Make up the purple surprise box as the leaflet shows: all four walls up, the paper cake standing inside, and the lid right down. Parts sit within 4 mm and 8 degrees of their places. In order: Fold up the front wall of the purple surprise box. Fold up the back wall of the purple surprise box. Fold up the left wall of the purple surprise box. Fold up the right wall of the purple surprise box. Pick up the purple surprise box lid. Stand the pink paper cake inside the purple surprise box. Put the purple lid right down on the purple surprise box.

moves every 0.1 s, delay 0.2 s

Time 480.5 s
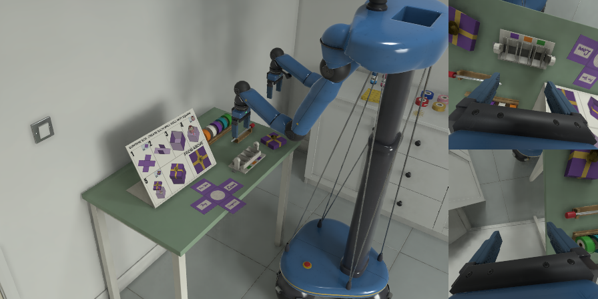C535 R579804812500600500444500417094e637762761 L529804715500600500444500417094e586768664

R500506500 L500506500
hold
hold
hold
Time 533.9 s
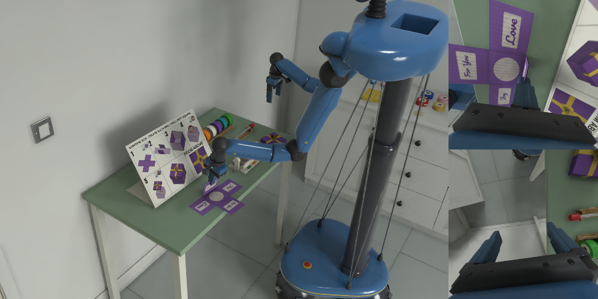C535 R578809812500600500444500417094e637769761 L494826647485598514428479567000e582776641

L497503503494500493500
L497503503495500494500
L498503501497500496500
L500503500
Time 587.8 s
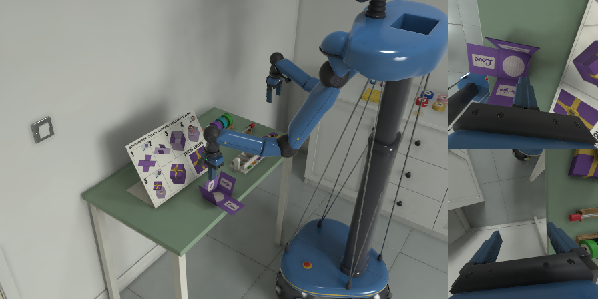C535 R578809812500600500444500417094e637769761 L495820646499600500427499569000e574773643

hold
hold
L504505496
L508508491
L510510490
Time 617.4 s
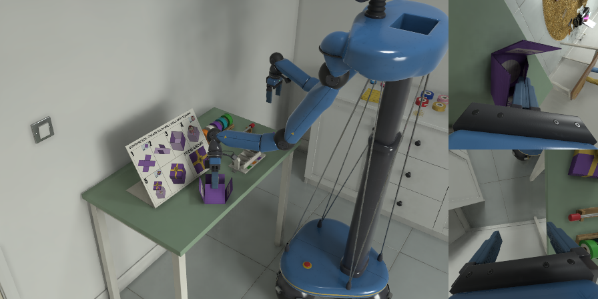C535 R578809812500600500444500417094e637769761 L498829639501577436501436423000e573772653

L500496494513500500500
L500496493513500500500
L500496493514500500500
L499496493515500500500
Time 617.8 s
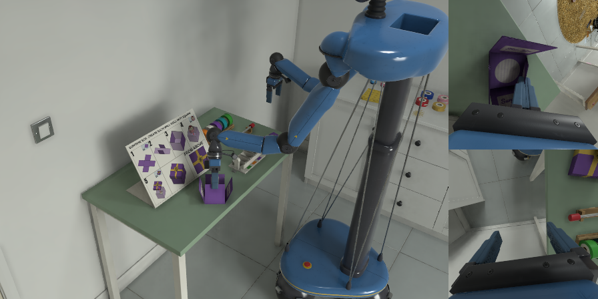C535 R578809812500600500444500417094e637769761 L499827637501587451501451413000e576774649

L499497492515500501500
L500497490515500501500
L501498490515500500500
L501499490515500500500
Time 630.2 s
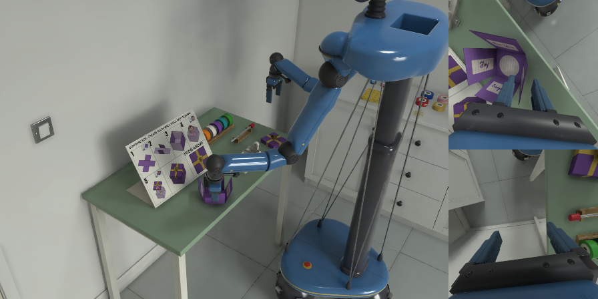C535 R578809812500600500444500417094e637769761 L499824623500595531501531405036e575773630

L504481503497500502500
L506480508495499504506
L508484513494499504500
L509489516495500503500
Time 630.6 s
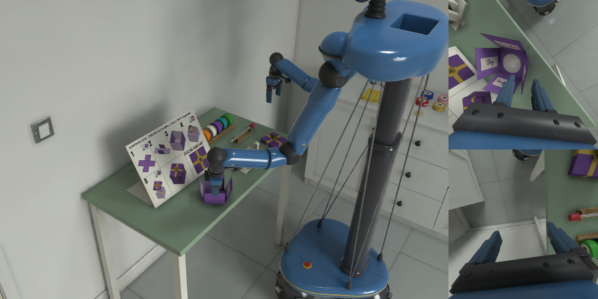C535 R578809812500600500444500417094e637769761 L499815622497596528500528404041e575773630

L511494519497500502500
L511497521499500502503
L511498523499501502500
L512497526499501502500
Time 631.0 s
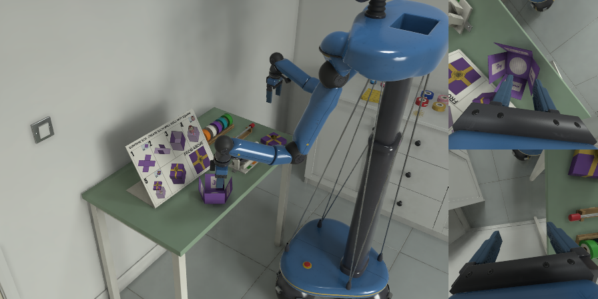C535 R578809812500600500444500417094e637769761 L504811630492597522500522402045e582776634

L512497527499500502500
L512497528499500502503
L512496531499501502500
L513496534499501502500
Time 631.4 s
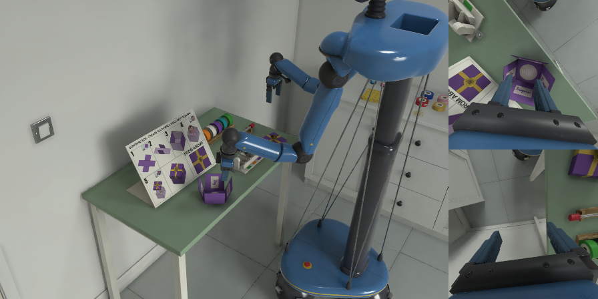C535 R578809812500600500444500417094e637769761 L509810641489597520499520402048e589778638

L515497536499501502500
L516498537499501502503
L516499537499500502500
L515499536499500502500
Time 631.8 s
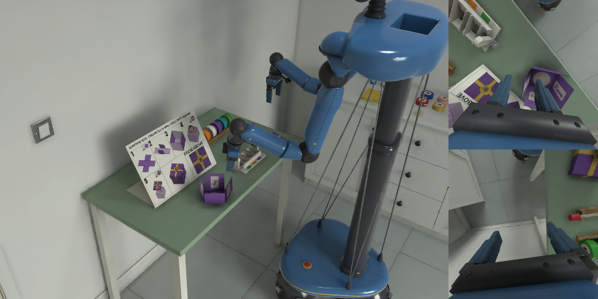C535 R578809812500600500444500417094e637769761 L515808657486597518497517402051e597780642

L516499536499501502500
L518499536499501502503
L519500535499501502500
L519501535499501502500
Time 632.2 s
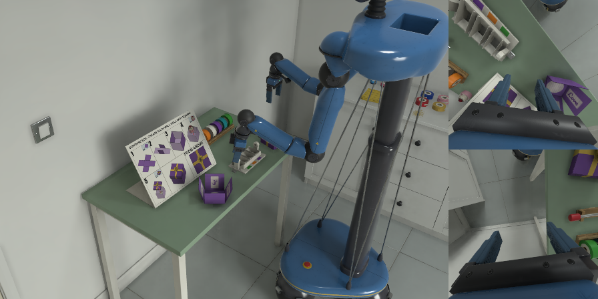C535 R578809812500600500444500417094e637769761 L523808673483597515496515401054e603781643

L520500534499501501500
L522498534498501499500
L523498534498501498500
L523499534499501497504
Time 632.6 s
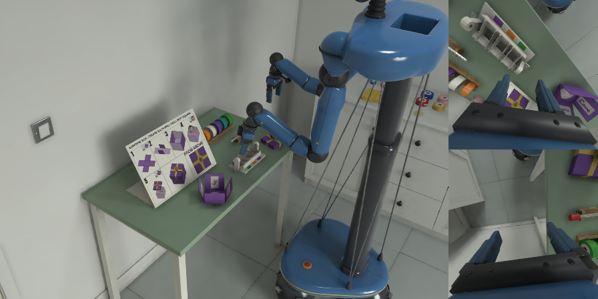C535 R578809812500600500444500417094e637769761 L531808688481597513494512401054e607781644

L523500534499501497500
L523501534499501497500
L523502533499501497500
L522502532498501497500
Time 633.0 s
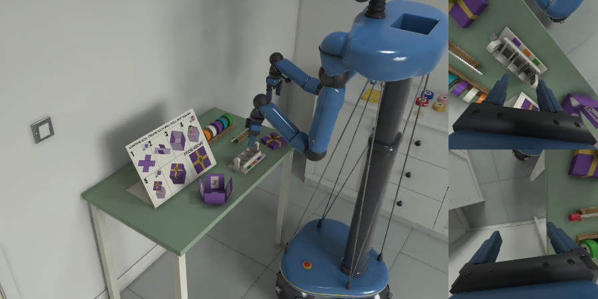C535 R578809812500600500444500417094e637769761 L542808703485598510493509401058e605781647

L521503531498501497500
L519504531499501497500
L519504529499501497506
L519503528499501497504
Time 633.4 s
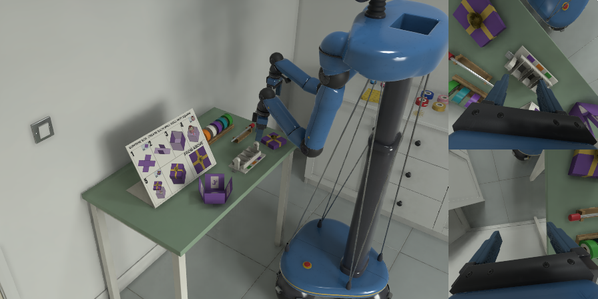C535 R578809812500600500444500417094e637769761 L551809717489599507493506400058e603780652

L519503527499501497500
L520503525499501498500
L519503523499501498500
L517503522499501498500
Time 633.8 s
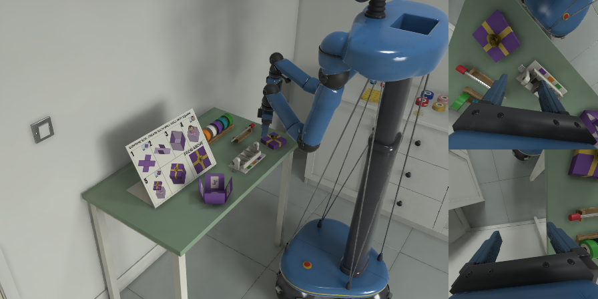C535 R578809812500600500444500417094e637769761 L560811730493600505491504400062e601779660

L515504521499501498500
L514504520499501498500
L513503519499501498500
L511503518499500498505
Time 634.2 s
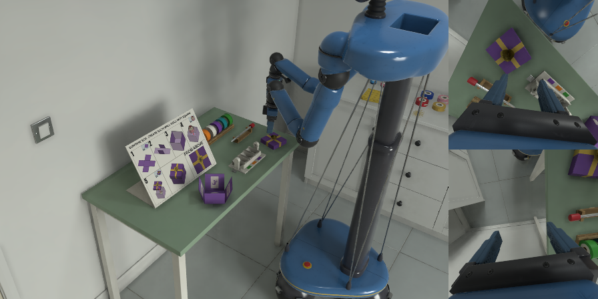C535 R578809812500600500444500417094e637769761 L567813739495600503490502401062e600777666

L511507515499500498500
L511510513499500498500
L510511511500500498500
L508511509500500498504
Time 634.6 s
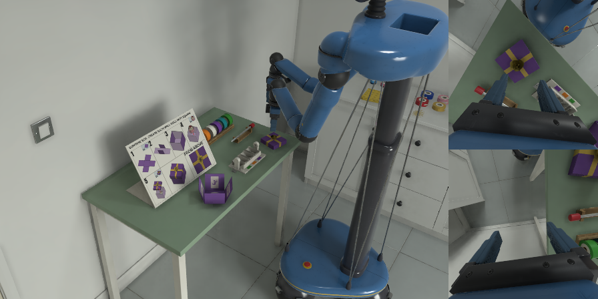C535 R578809812500600500444500417094e637769761 L573815747498600501490500401062e600775672

L505507505500501499497
hold
L500500500500500500500
hold
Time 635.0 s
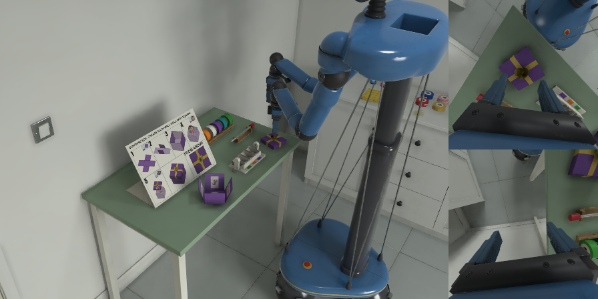C535 R578809812500600500444500417094e637769761 L575819750500600500489500401064e600774675

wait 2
L500505500500500500503
L500512501500500500496
L500518501
L500522501500500500494
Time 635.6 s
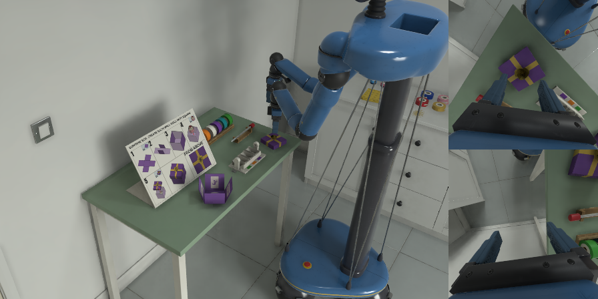C535 R578809812500600500444500417094e637769761 L575821750500600500489500401064e600774675

L500524500500500500494
L499523499500500500497
L499518499
L500513499
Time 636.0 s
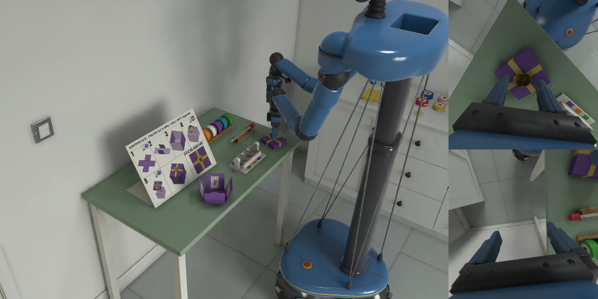C535 R578809812500600500444500417094e637769761 L575831750500600499489499401056e600774675

L500507499
hold
hold
L500500500500499500494
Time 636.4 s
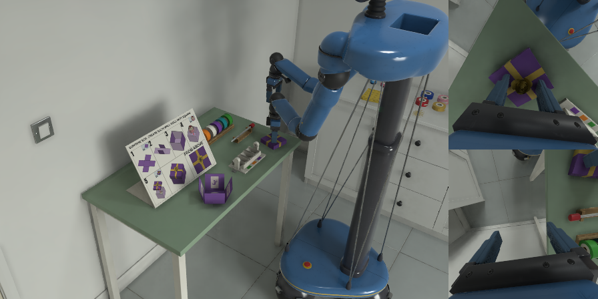C535 R578809812500600500444500417094e637769761 L575836750500600500489500401056e600774674

hold
L500500500500500500500
hold
L500500500500500500494
L500500500500500500494
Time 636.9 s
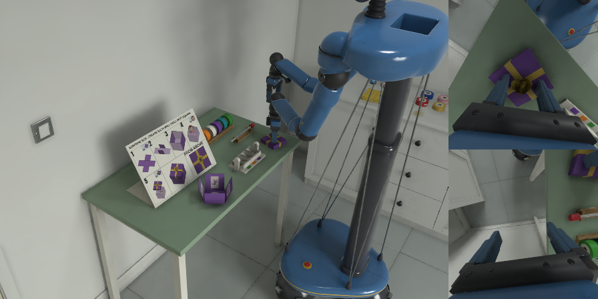C535 R578809812500600500444500417094e637769761 L575836750500600500490500400054e600774674

L500500500500500500494
L500500499500500500494
L500500499500500500494
L500500500500500500494
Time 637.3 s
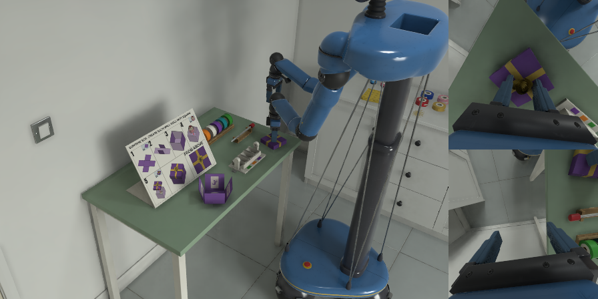C535 R578809812500600500444500417094e637769761 L575836750500600500490500401042e600774674

L500500500500500500494
L500500500500500500494
hold
L501500500500500500494
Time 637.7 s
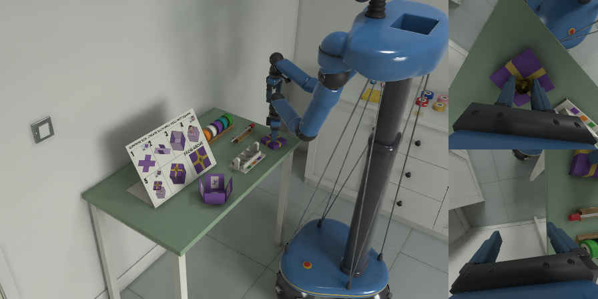C535 R578809812500600500444500417094e637769761 L575836750500600500490500401032e600774674

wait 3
R501500501 L499493500500501500500
R502499502500499501500 L499486500
R502499503500498501500 L499482499500502500500
R502498502501498501500 L499480497500502500500
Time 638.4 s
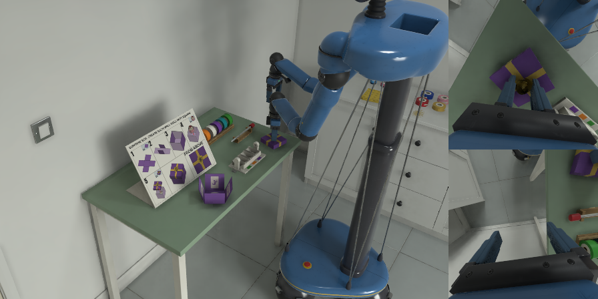C535 R578809812500600500444500417094e637769761 L575834750500600500489500401032e600774674

R502498503501498502500 L499479497500502500500
R502498504501497502497 L498479498500503500500
R503498504 L496479497501505502500
R503498505500498501495 L493478494502507504500
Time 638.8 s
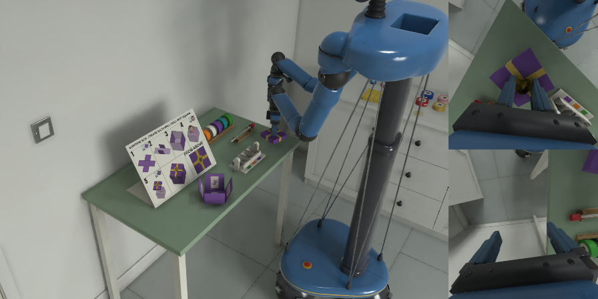C535 R579809814497600501447499415094e638769761 L574825749500600500486500401032e600774674

R504498505501497502505 L490478488503509505500
R504498504501496502500 L488479483503510505500
R503498504501497502500 L486481478504510505500
R503498505501497502500 L484482475504511505500
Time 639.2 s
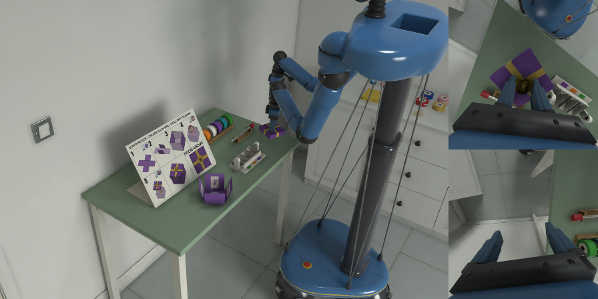C535 R581808816495600502451499413089e639769761 L571815745495600505474503403032e600776671

R503499505501497502500 L482486475503512506500
R503499506501496503496 L482490476501512506500
R503498507501496503500 L482492477499512505500
R504497507501496502500 L481493477498513505500
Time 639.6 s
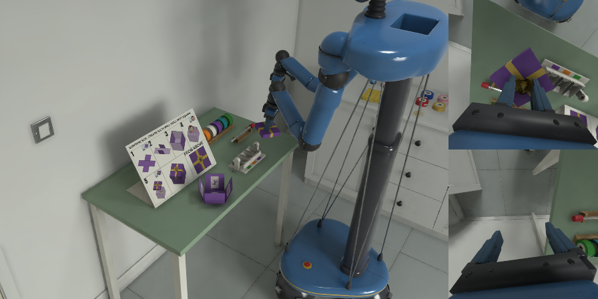C535 R582807818492600503455499411085e641770762 L563808735488599512457506410032e602778661

R504497507501496502500 L480495475498514505500
R503498506501497503497 L480496472498514505500
R503499506501497503500 L480494472498514505500
R504499506501496502500 L479493473498514505500
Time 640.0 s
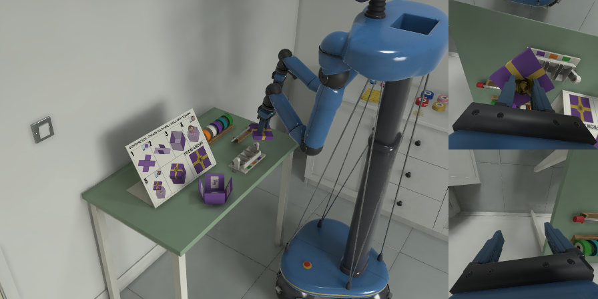C535 R584807821488599504461498408082e642770762 L555806724484598513439500420032e603780655

R504498506501496502500 L479494473498513505500
R504498507501496502497 L479496472498514505500
R505498507501496503500 L479497472498514505500
R505497507501496503500 L480498472498514505500
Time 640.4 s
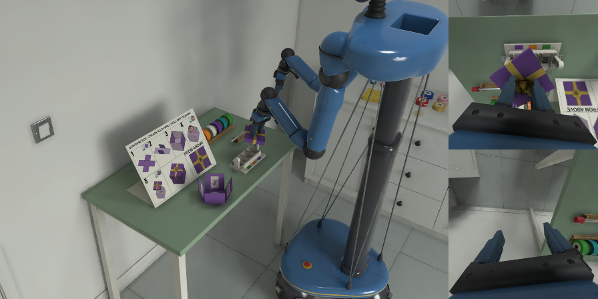C535 R585806824484599504466499406079e644771763 L545803712479597514424493435032e604780649

R504497506501496502500 L481498472497513504500
R504497506501496502497 L482498472496513504500
R504498506501497502507 L483499474496513504500
R503499506501497502500 L483500476495513503500
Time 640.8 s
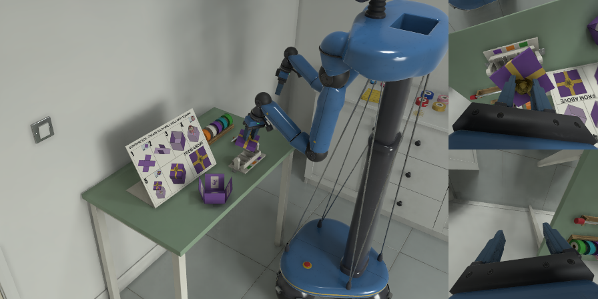C535 R587805827480598505472499404076e645771764 L536802699477596516413486453032e606781645

R503498507501497503500 L484499477495512503500
R504498507500496503500 L484498477495512503500
R504498505500496502500 L484498478496511503500
R503498505501497502496 L484499479496511503500
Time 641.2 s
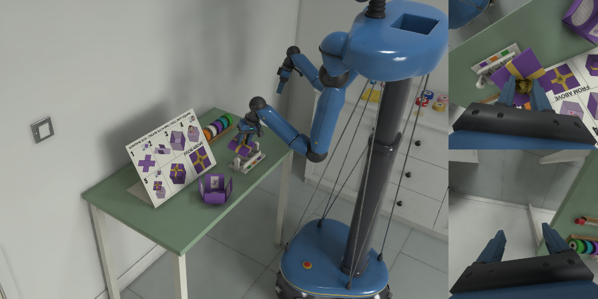C535 R589804830476597505477499403076e647771765 L529802688475596514406480472032e606781644

R502498504501498502500 L486499479496510503500
R503498503501497501500 L488499480496509502500
R503498504501497501505 L489500481496509502500
R503498504501498502500 L490500482496509502500
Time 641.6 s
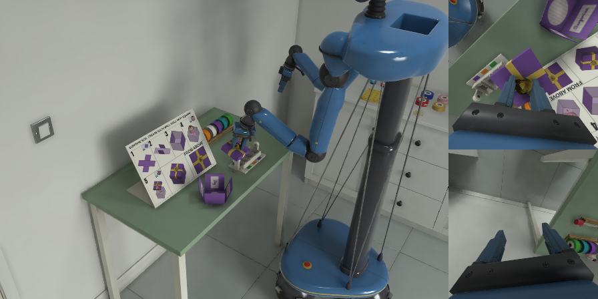C535 R590803832473596504482499402076e648771766 L522802679473595513404475489032e604781644

R502498504500498502500 L490499484497508502500
R502499503500498501500 L490499486497507502500
R502500503501498501500 L491499488498506502500
R502500503 L493500490498505501500
